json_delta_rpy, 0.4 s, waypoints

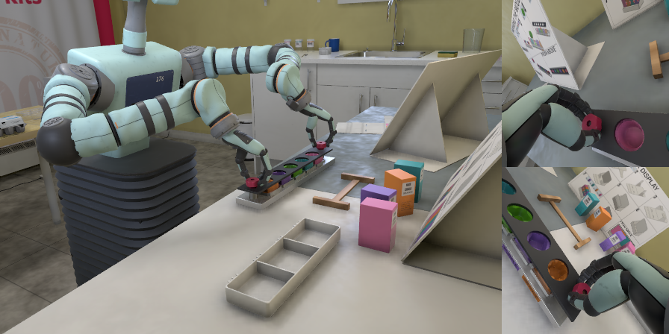R 608 -176 56, 0 0 -100, 99 17 0, 17, tips 19 25 103, 20 53 104, 5 57 104. L 628 130 58, 0 0 -100, -72 -70 0, 21, tips 13 -23 104, 20 -57 105, 5 -57 104. Base. Camera 1070 -880 384, -52 79 -33, 84 54 -5

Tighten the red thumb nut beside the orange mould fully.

{"right": {"position": {"x": 0.8, "y": -1.7, "z": -3.8}, "rotation": {"roll": 0.2, "pitch": 0.1, "yaw": 16.2}, "grip": 0.00, "thumb": {"thumb_x": -2.2, "thumb_y": 23.9, "thumb_z": -8.8}, "index": {"index_x": -2.2, "index_y": -9.4, "index_z": -3.1}, "middle": {"middle_x": -0.7, "middle_y": -14.7, "middle_z": -4.8}}, "left": {"position": {"x": 0.9, "y": 0.3, "z": -2.0}, "rotation": {"roll": 0.2, "pitch": 0.1, "yaw": 0.0}, "grip": 0.08, "thumb": {"thumb_x": 2.3, "thumb_y": -25.9, "thumb_z": -10.0}, "index": {"index_x": -1.8, "index_y": 13.1, "index_z": -4.0}, "middle": {"middle_x": -1.0, "middle_y": 11.1, "middle_z": -4.0}}, "base": {"forward": -0.1, "left": -0.2, "turn_left": 0.0}}
